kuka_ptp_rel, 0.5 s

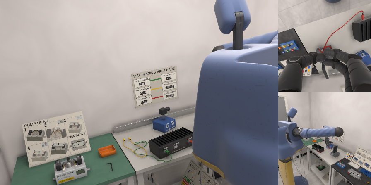R joints 130 74 -129 141 -84 -7 97, 511 -453 268, 19 -12 -97, 54 84 0, 0, tips 0 -7 159, 15 6 160, -15 6 160. Torso joints 821. Base. Camera -505 833 860, 81 -52 -29, -56 -82 -11

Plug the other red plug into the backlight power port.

PTP_REL {A1 10.62, A2 -1.39, A3 -9.51, A4 -0.04, A5 0.49, A6 1.14, A7 5.71}
